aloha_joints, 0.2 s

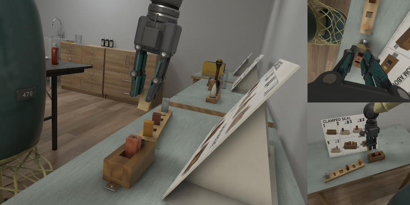R joints 151 17 44 118 -31 -60 -34, 538 0 168, -14 1 -99, 99 0 -14, 24. Torso joints 405. Camera 697 -461 274, -27 92 -26, 94 31 11
[2.630, 0.296, 0.761, 2.067, -0.538, -1.050, -0.597, 0.21, 0.405]

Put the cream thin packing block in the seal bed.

[2.641, 0.395, 0.698, 2.084, -0.563, -1.116, -0.640, 0.13, 0.405]
